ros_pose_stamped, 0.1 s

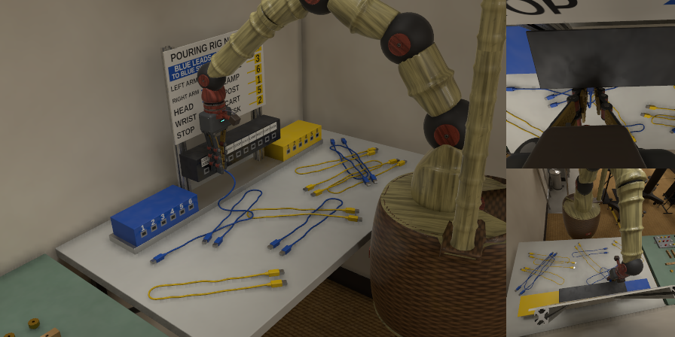R 685 -64 151, 0 0 -100, -26 -97 0, 14. Base. Camera -65 1212 864, 40 -80 -44, -90 -42 -6
pose: {position: {x: 0.6850, y: -0.0642, z: 0.1510}, orientation: {x: 0.991, y: -0.131, z: -0.001, w: 0.002}}
gripper: {position: 0.0136}
base: {forward: 0.0000, left: 0.0000, turn_left: 0.000}

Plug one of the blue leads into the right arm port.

pose: {position: {x: 0.6942, y: -0.0672, z: 0.1521}, orientation: {x: 0.991, y: -0.131, z: 0.012, w: 0.000}}
gripper: {position: 0.0079}
base: {forward: 0.0001, left: 0.0000, turn_left: 0.000}
